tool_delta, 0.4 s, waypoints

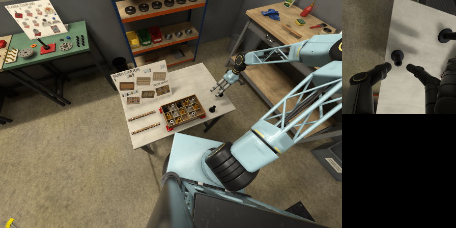R 459 791 619, -5 100 -4, -85 -7 -53, 38, tips 0 -32 175, 30 123 159, 0 30 178, -30 125 157. Base. Head 13 65. Camera 886, 0 90 43, 100 0 0

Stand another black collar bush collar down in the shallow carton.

R500501522500500500501t500499500i500503498m500501500r500500500 B500500500
